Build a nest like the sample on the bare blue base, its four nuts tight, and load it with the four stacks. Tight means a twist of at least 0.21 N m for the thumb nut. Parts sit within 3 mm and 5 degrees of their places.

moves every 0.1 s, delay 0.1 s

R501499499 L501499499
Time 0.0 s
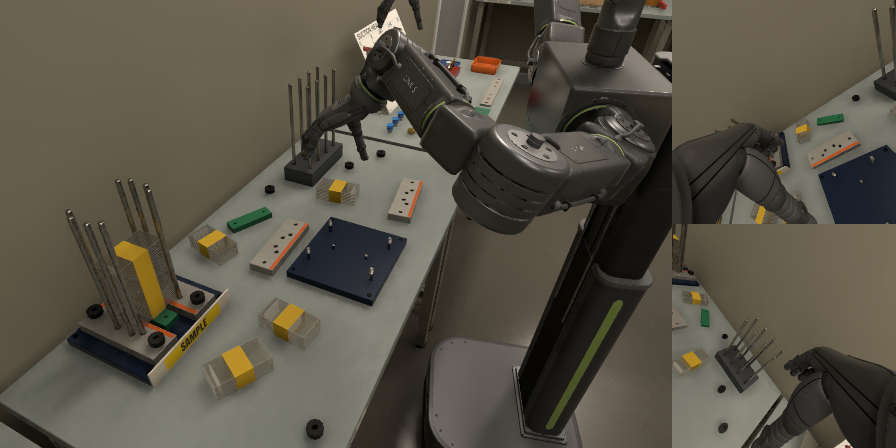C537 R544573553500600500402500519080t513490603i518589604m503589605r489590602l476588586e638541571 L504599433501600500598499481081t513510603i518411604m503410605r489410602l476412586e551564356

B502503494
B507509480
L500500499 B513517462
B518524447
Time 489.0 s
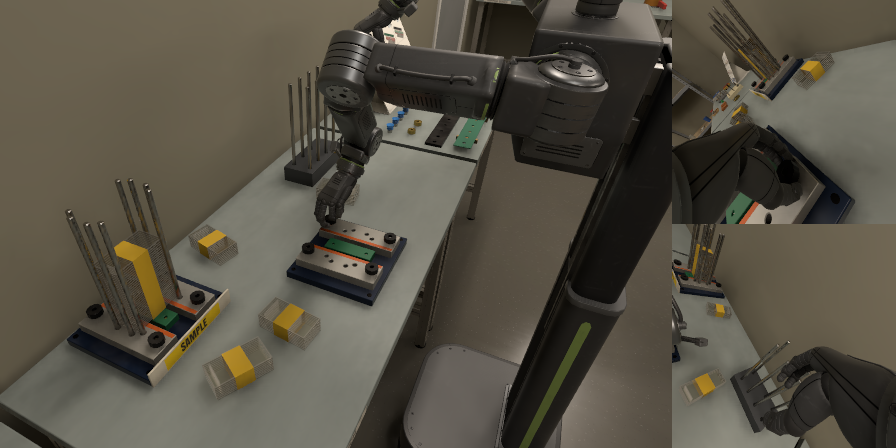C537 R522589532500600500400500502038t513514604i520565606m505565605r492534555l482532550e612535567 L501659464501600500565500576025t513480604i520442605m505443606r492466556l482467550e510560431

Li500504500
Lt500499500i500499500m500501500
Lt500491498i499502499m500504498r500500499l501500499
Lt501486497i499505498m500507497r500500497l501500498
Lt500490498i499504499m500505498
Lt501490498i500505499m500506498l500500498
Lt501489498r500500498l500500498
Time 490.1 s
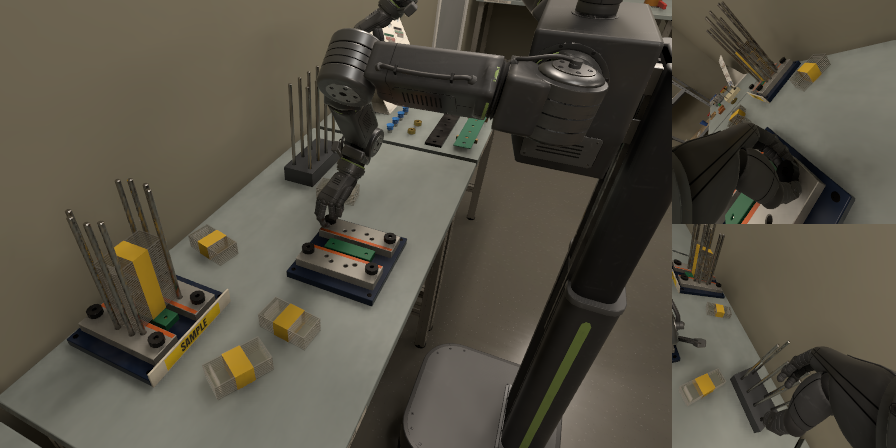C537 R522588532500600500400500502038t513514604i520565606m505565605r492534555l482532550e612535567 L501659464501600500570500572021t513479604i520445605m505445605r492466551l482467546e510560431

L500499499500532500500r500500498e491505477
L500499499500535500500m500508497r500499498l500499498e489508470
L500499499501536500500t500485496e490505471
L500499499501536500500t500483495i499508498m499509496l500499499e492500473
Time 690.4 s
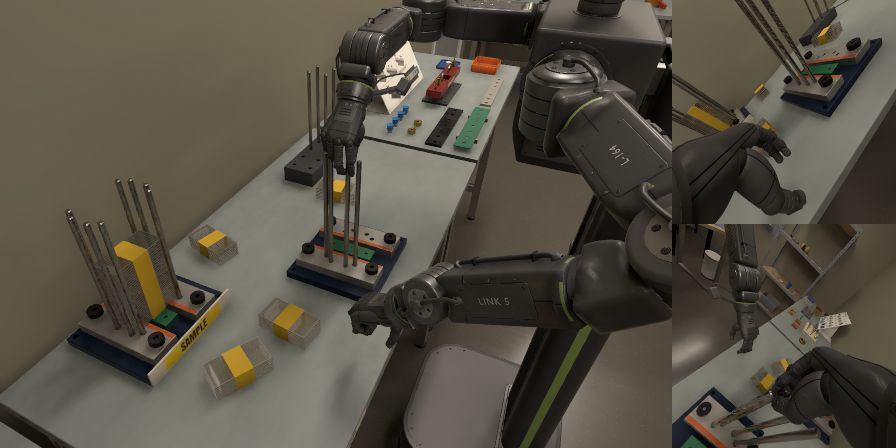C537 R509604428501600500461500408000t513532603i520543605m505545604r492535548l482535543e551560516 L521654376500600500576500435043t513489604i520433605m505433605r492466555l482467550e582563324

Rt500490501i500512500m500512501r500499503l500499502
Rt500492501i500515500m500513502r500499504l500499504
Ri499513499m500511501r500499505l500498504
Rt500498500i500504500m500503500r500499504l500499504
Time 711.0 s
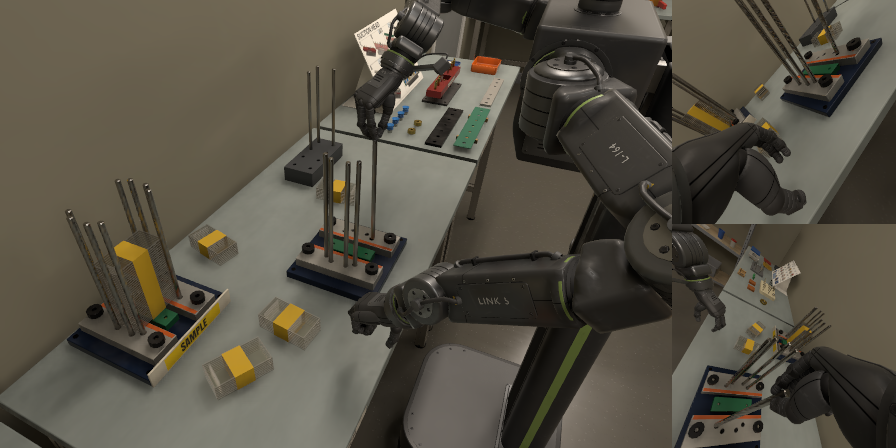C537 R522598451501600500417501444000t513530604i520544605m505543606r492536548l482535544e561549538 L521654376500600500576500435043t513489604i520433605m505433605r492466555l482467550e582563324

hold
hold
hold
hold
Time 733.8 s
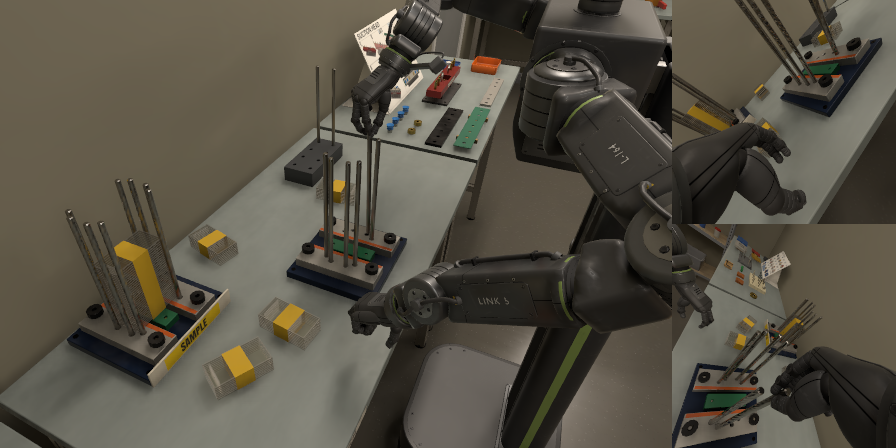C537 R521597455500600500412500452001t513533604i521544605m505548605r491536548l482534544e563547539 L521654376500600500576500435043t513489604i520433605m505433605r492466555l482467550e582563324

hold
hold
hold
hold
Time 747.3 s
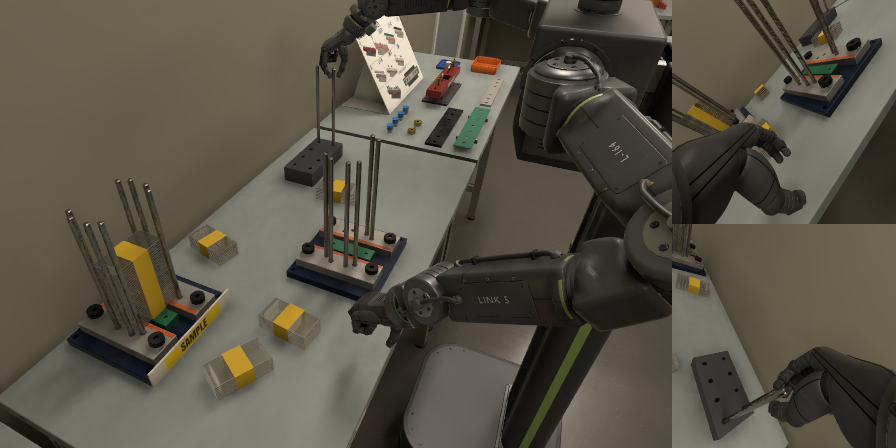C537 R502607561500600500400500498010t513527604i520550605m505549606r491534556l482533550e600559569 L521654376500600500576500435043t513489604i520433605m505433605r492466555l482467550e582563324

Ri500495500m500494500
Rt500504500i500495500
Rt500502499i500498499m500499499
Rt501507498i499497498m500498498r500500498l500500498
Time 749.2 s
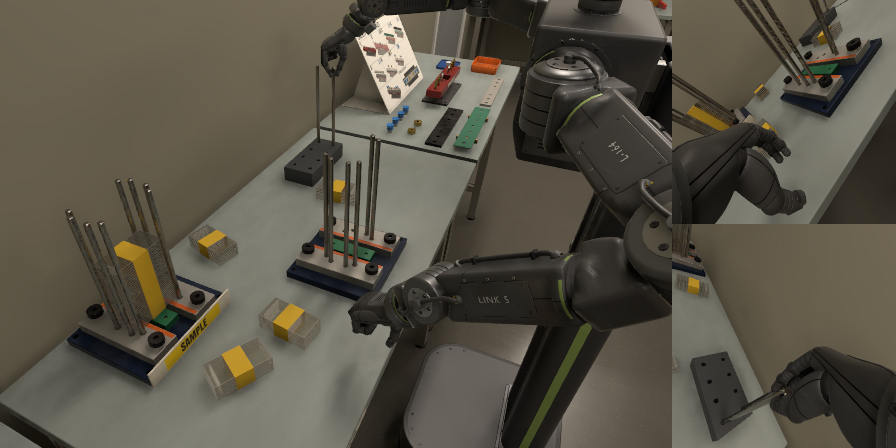C537 R502605561500600500400500498000t513531604i521546605m506541605r491535549l482534544e600559569 L521654376500600500576500435043t513489604i520433605m505433605r492466555l482467550e582563324

R498485501
R498483502
R498482502
R500482501
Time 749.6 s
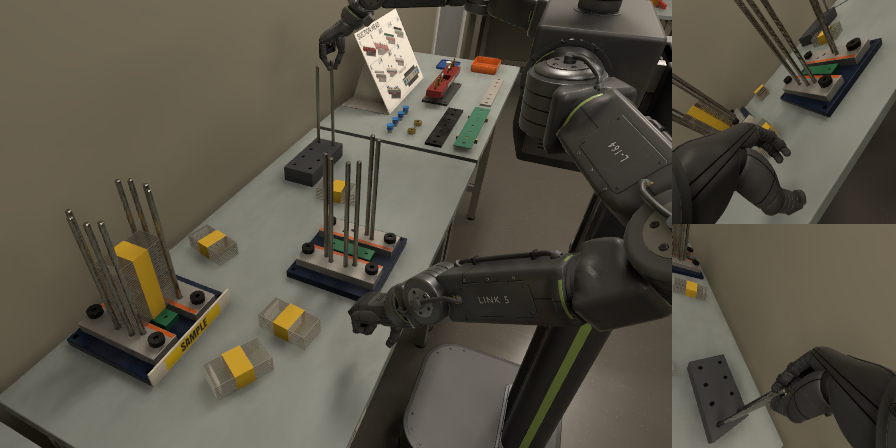C537 R501601562500600500400500498000t513531604i520547606m505542605r492536548l482534544e599557568 L521654376500600500576500435043t513489604i520433605m505433605r492466555l482467550e582562324

R501483500e499491499
R501484500e500491499
R501484499
R501486498
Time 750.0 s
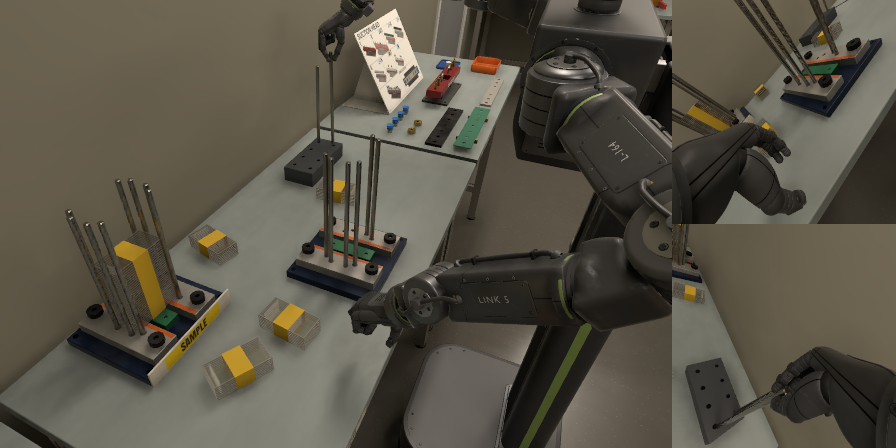C537 R500595562500600500400500498000t513531604i520547606m505542605r492536548l482534544e598555568 L521654376500600500576500435043t513489604i520433605m505433605r492466555l482467550e582562324

R502487496
R502490492500499500500
R503493488500498500500
R503496483500497500500
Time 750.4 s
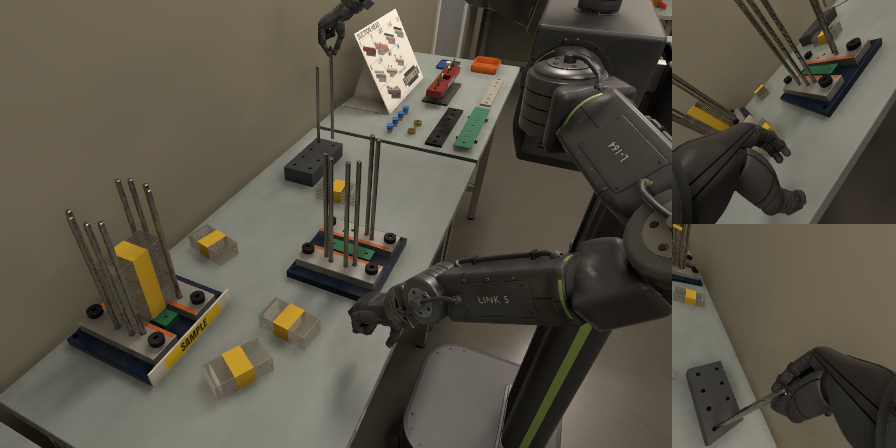C537 R500591560500600500400500498000t513531604i520547606m505542605r492536548l482534544e598553568 L521654376500600500576500435043t513489604i520433605m505433605r492466555l482467550e582562324

R503498480500496500500
R503499475500496500500
R504499471500495500500
R504499465500494500500
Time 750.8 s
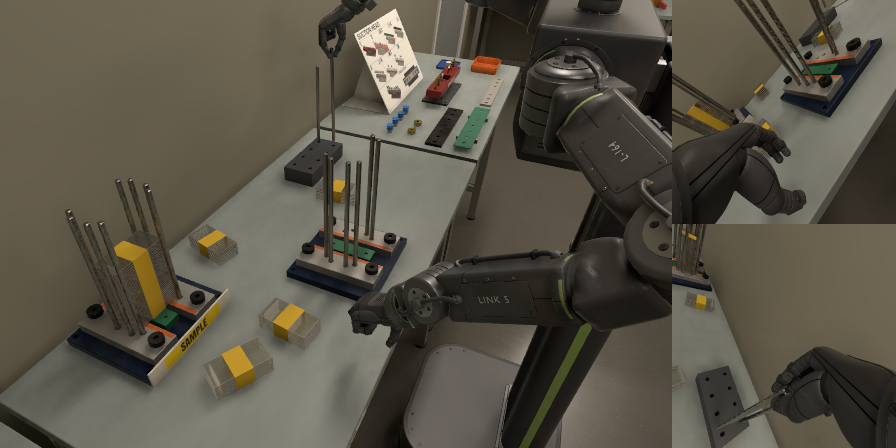C537 R501591553500600500400500493000t513531604i520547606m505542605r492536548l482534544e598553568 L521654376500600500576500435043t513489604i520433605m505433605r492466555l482467550e582562324

R504499461499494500500e495496497
R504499456499493500500e492495496
R505499452499492500500e490495495
R506498448500492500500e488495494
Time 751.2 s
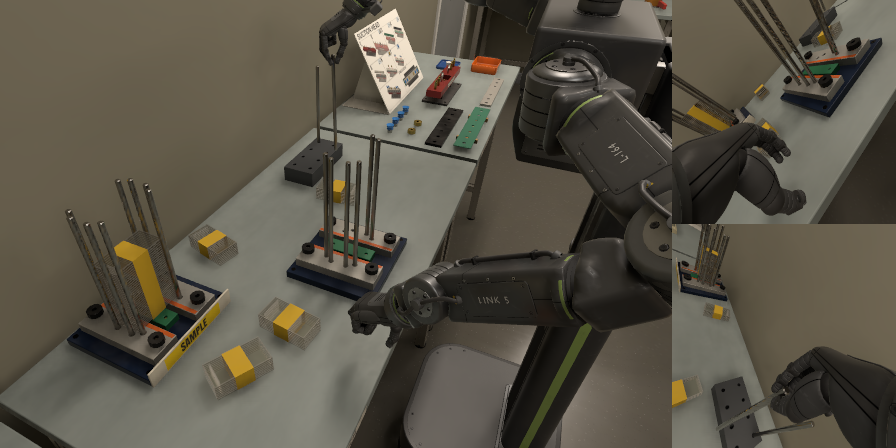C537 R502591539500600500401500486000t513531604i520547606m505542605r492536548l482534544e596552567 L521654376500600500576500435043t513489604i520433605m505433605r492466555l482467550e582563324

R506499446500492500500e486496493
R506499445500491500500e484496492
R507500446499491500500e482496491
R508500448499491500500
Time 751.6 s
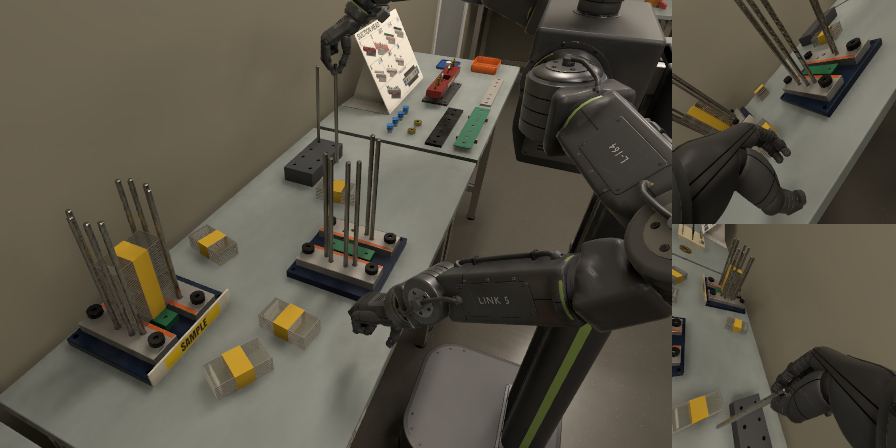C537 R504591520500600500403500476000t513532604i520547606m505542605r492536548l482534544e592550565 L521654376500600500576500435043t513489604i520433605m505433605r492466555l482467550e582563324

R508500449499492500500
R508500449500492500500
R508500449500492500500
R508499449500491500500
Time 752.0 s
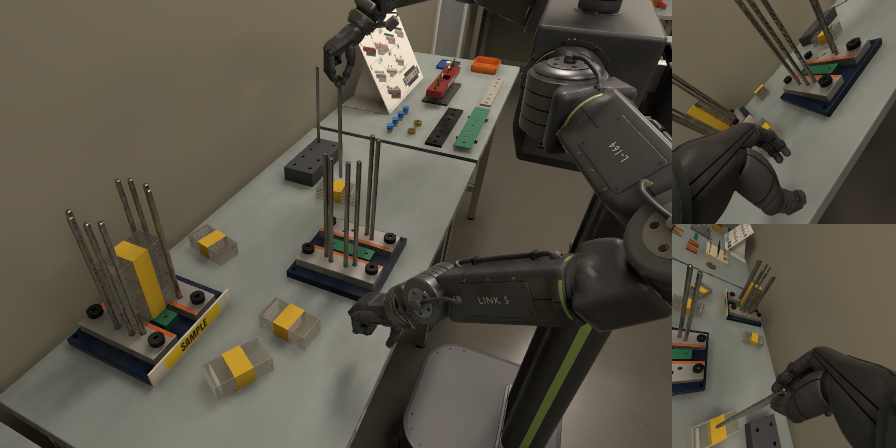C537 R506591503500600500406500466000t513532604i520547606m505542605r492536548l482534544e585549561 L521654376500600500576500435043t513489604i520433605m505433605r492466555l482467550e582562324

R507498450499491500500e477494482
R507497450499492500500
R508497451499492500500
R509499453500492500500t503506498i498493497m501500500
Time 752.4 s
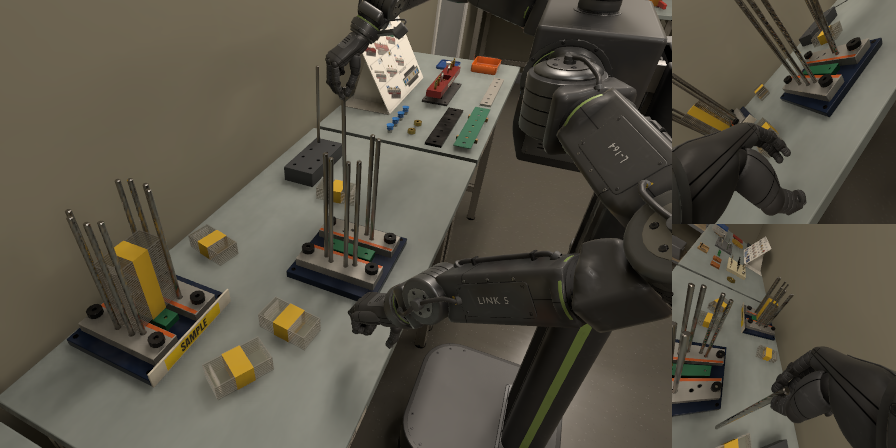C537 R508591485501600500410501457000t513532604i520547606m505542605r492536548l482534544e577547555 L521654376500600500576500435043t513489604i520433605m505433605r492466555l482467550e582563324

R509501456500493500500
R509504461499493501500
R508506465499494501500
R507507471499495500500
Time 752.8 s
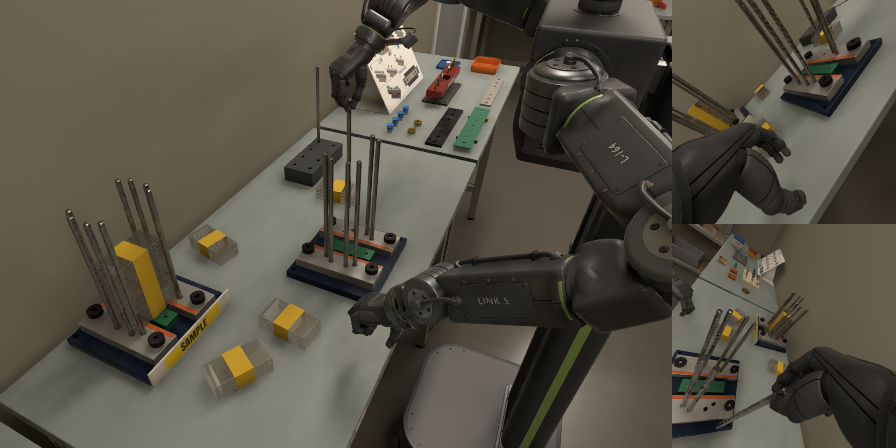C537 R511592468500600500414500449000t514531604i520547605m505541605r492536548l482534544e568547546 L521654376500600500576500435043t513489604i520433605m505433605r492466555l482467550e582563324

R506507476500496500500
R505507481500497500500e490500488
R505507484500497500500
R504506489
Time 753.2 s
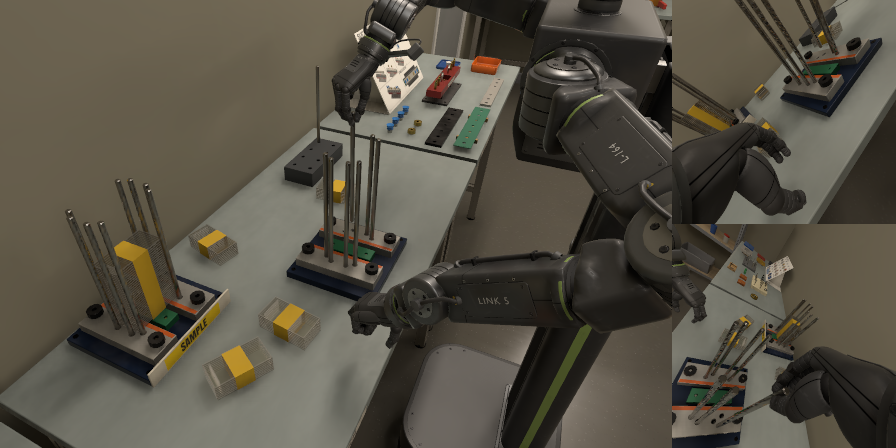C537 R512595461501600500416501445000t514531604i520547605m505541605r492536548l482534544e565547543 L521654376500600500576500435043t513489604i520433605m505433605r492466555l482467550e582563324

R503504493t501507498i499493498
R502502497
hold
hold
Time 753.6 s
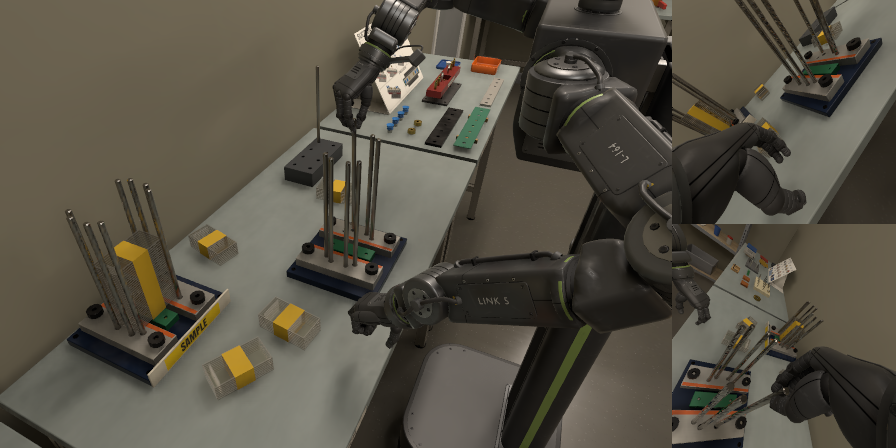C537 R512596459501600500417501444000t513531604i521546606m505542605r492536548l482534544e564548541 L521654376500600500576500435043t513489604i520433605m505433605r492466555l482467550e582563324

hold
hold
hold
hold
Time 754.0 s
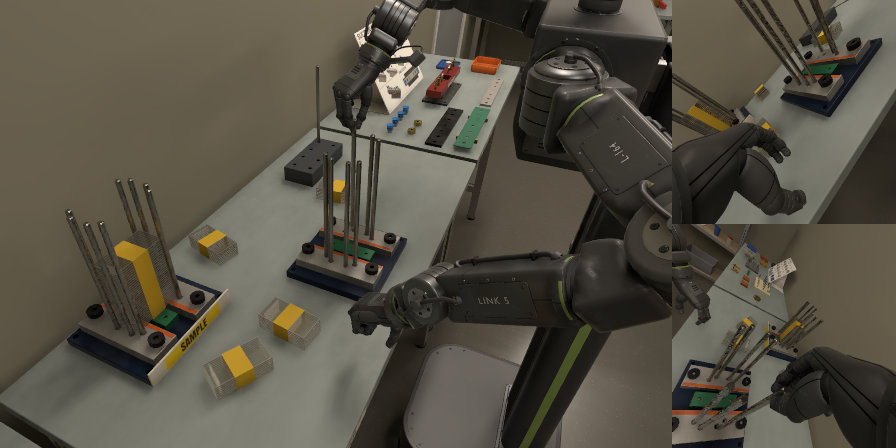C537 R512597459501600500417501444000t513531604i521546606m505542605r492536548l482534544e563548540 L521654376500600500576500435043t513489604i520433605m505433605r492466555l482467550e582563324

hold
hold
hold
hold
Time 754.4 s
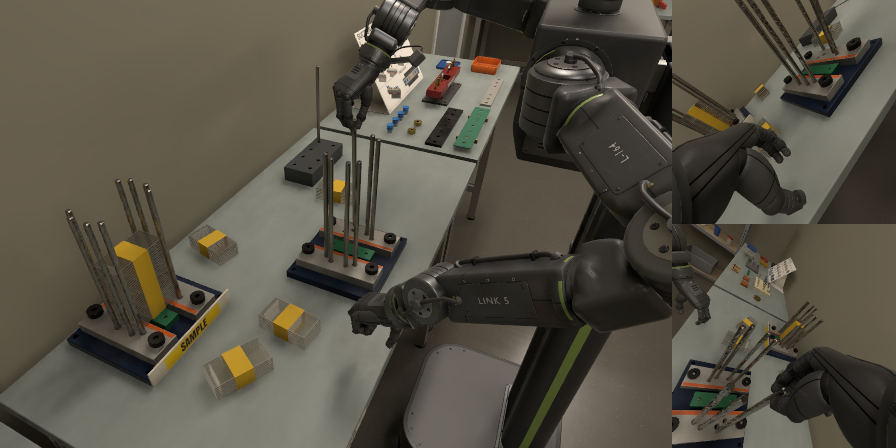C537 R512597459501600500417501444000t513531604i521546606m506542605r492536548l482534544e563548540 L521654376500600500576500435043t513489604i520433605m505433605r492466555l482467550e582563324

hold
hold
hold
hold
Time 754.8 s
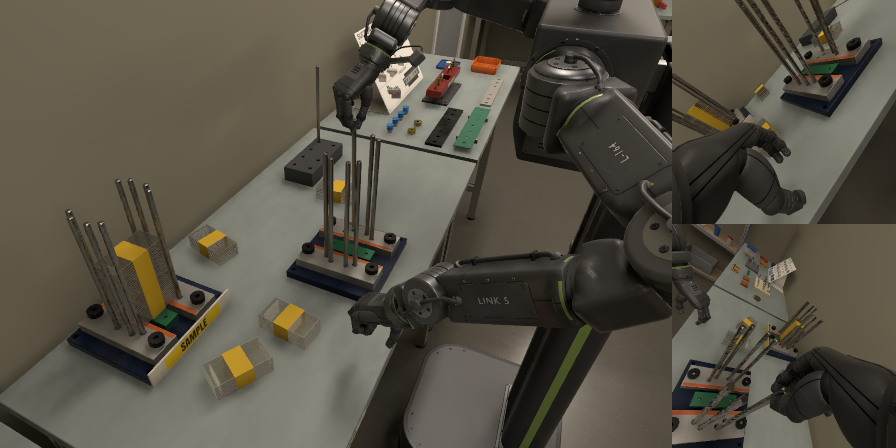C537 R512597459501600500417501444000t513531604i521546606m506542605r492536548l482534544e563548540 L521654376500600500576500435043t513489604i520433605m505433605r492466555l482467550e582563324

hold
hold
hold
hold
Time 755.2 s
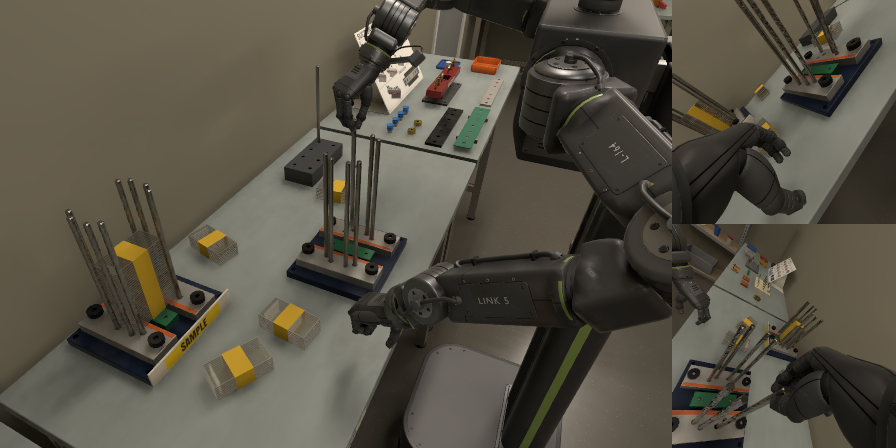C537 R512597459501600500417501444000t513531604i521546606m506542605r492536548l482534544e563548540 L521654376500600500576500435043t513489604i520433605m505433605r492466555l482467550e582563324

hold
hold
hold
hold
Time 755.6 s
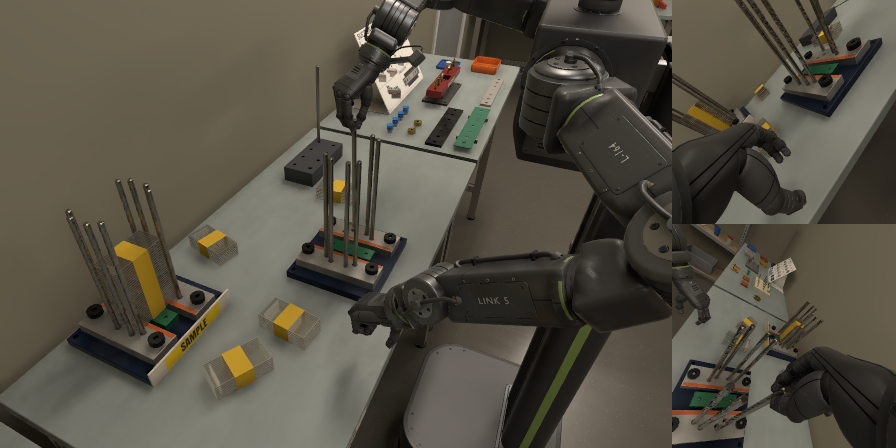C537 R512597459501600500417501444000t513531604i521546606m506542605r492536548l482534544e563548540 L521654376500600500576500435043t513489604i520433605m505433605r492466555l482467550e582563324

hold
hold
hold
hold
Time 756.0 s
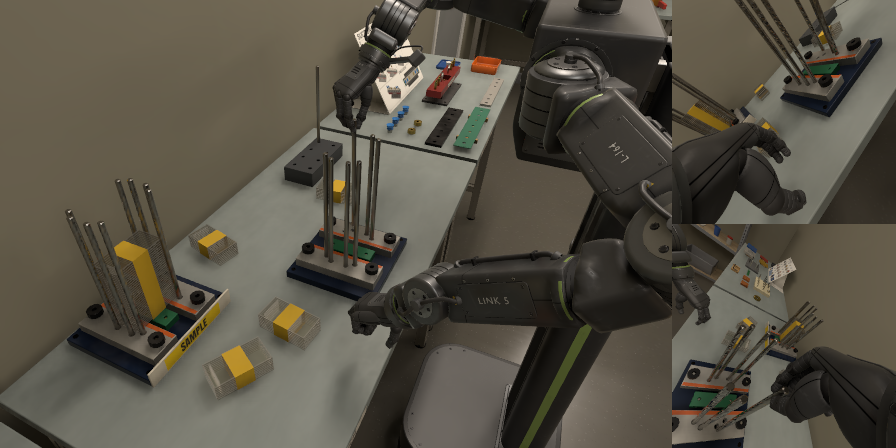C537 R512597459501600500417501444000t513531604i521546606m506542605r492536548l482534544e563548540 L521654376500600500576500435043t513489604i520433605m505433605r492466555l482467550e582563324

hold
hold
R501499500
R501500499
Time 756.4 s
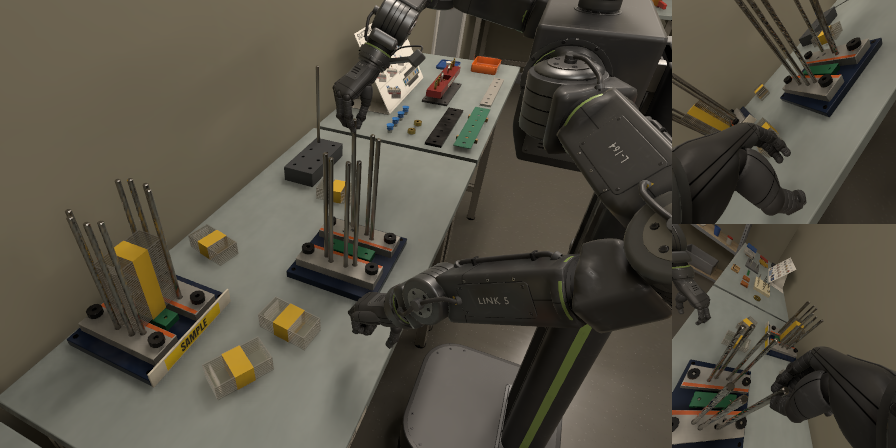C537 R512597459501600500417501444000t513531604i521546606m506542605r492536548l482534544e563548540 L521654376500600500576500435043t513489604i520433605m505433605r492466555l482467550e582563324

hold
R502500499
R501500499
R501500499
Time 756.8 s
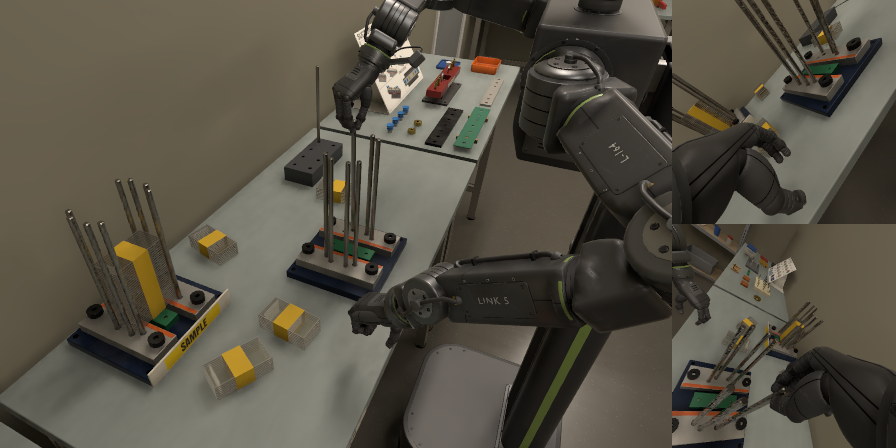C537 R512597458501600500417501444000t513531604i521546606m506542605r492536548l482534544e563548540 L521654376500600500576500435043t513489604i520433605m505433605r492466555l482467550e582563324

R501500499
R502500499
R502499499
R502499499
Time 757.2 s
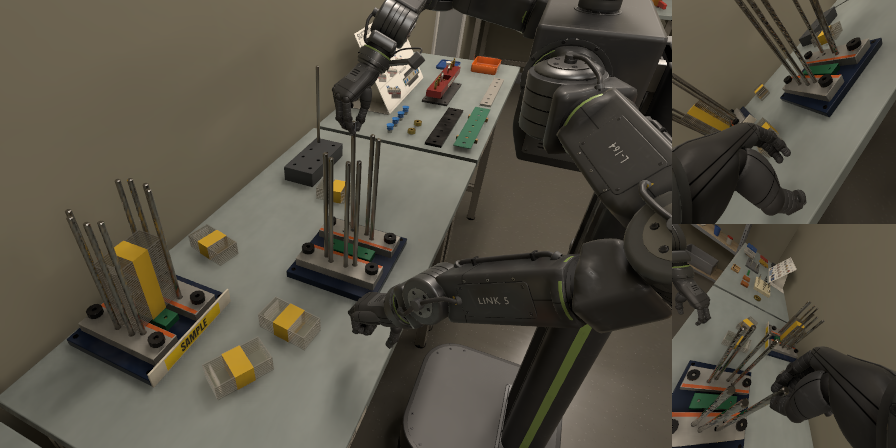C537 R512597457501600500417501444000t513531604i521546606m506542605r492536548l482534544e563548540 L521654376500600500576500435043t513489604i520433605m505433605r492466555l482467550e582563324

hold
hold
hold
hold
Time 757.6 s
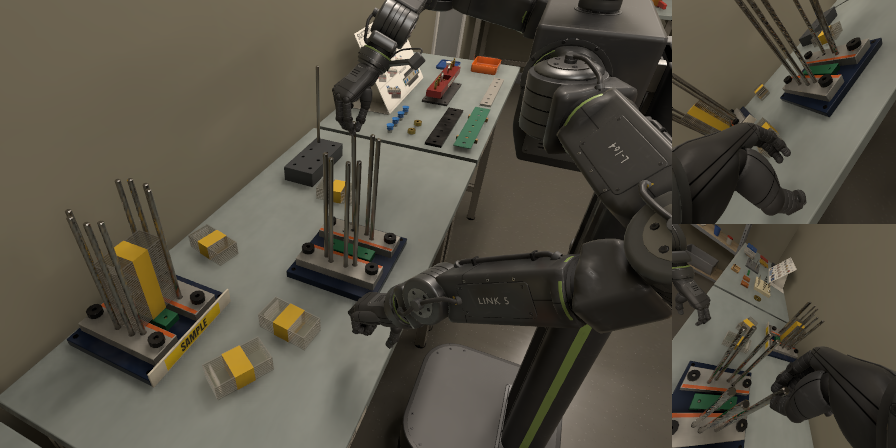C537 R512597457501600500417501444000t513531604i521546606m506542605r492536548l482534544e563548539 L521654376500600500576500435043t513489604i520433605m505433605r492466555l482467550e582563324

hold
hold
hold
hold
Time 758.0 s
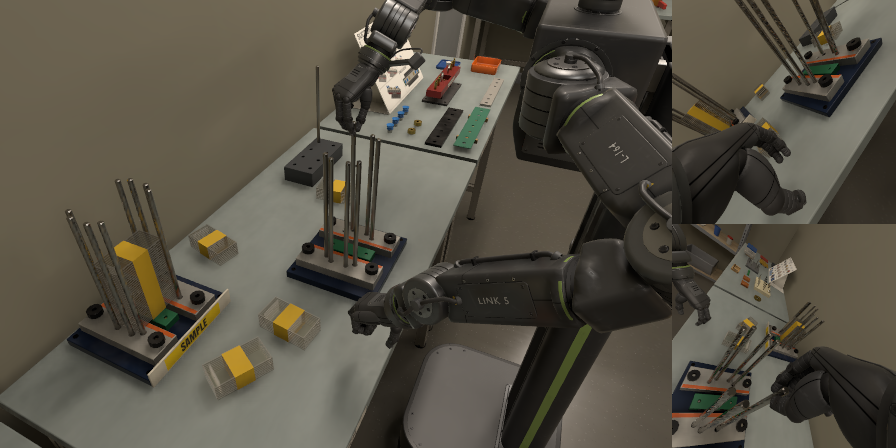C537 R512597457501600500417501444000t513531604i521546606m506542605r492536548l482534544e563548539 L521654376500600500576500435043t513489604i520433605m505433605r492466555l482467550e582563324

hold
hold
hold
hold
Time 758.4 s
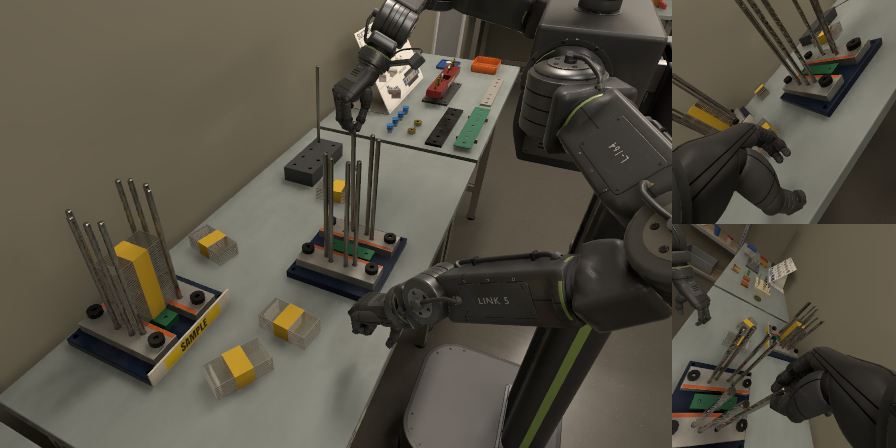C537 R512597457501600500417501444000t513531604i521546606m506542605r492536548l482534544e563548539 L521654376500600500576500435043t513489604i520433605m505433605r492466555l482467550e582563324

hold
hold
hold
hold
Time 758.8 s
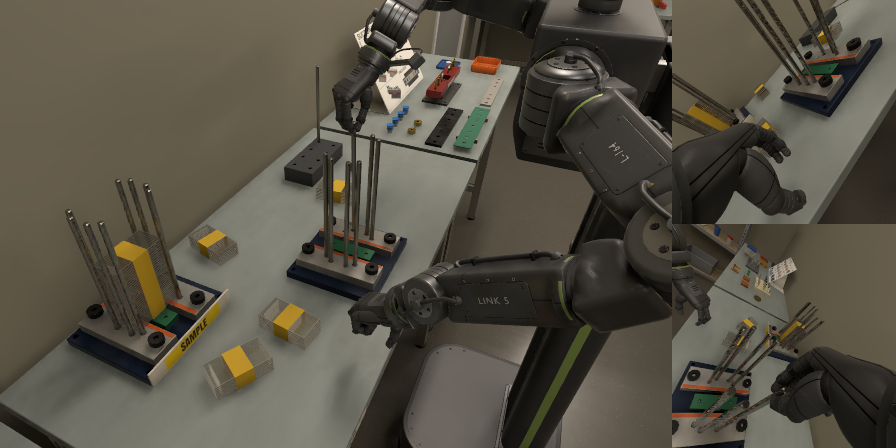C537 R512597457501600500417501444000t513531604i521546606m506542605r492536548l482534544e563548539 L521654376500600500576500435043t513489604i520433605m505433605r492466555l482467550e582563324

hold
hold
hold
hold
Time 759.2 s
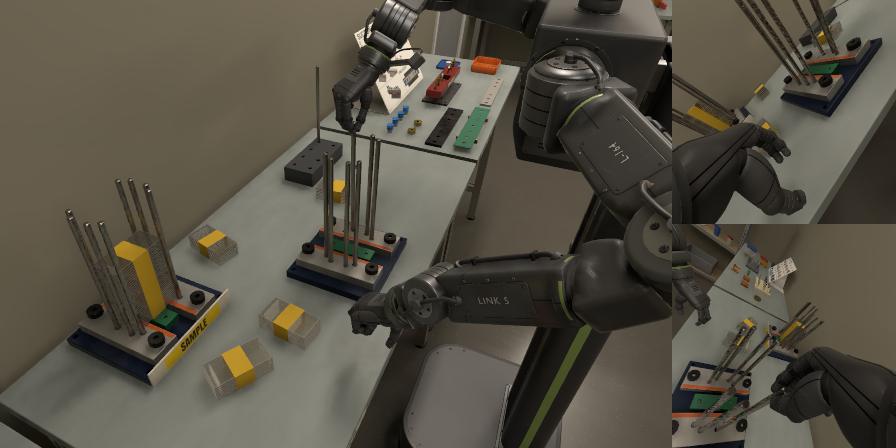C537 R512597457501600500417501444000t513531604i521546606m505542605r492536548l482534544e563548539 L521654376500600500576500435043t513489604i520433605m505433605r492466555l482467550e582563324

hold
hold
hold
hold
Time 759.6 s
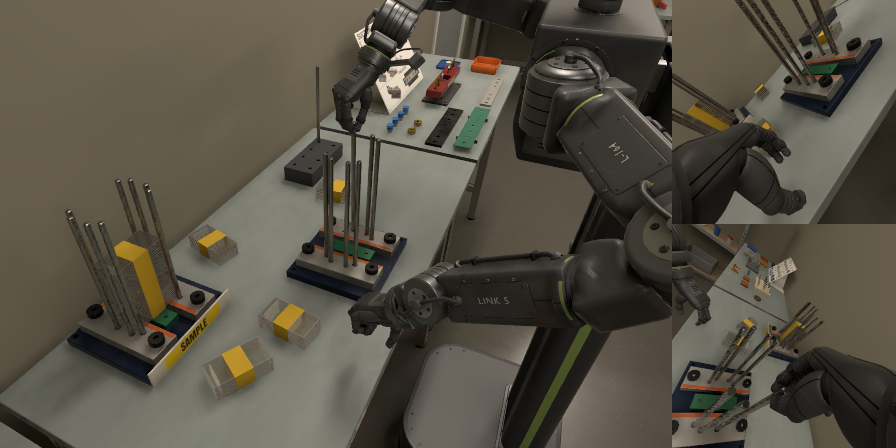C537 R512597457501600500417501444000t513531604i521546606m506542605r492536548l482534544e563548539 L521654376500600500576500435043t513489604i520433605m505433605r492466555l482467550e582563324

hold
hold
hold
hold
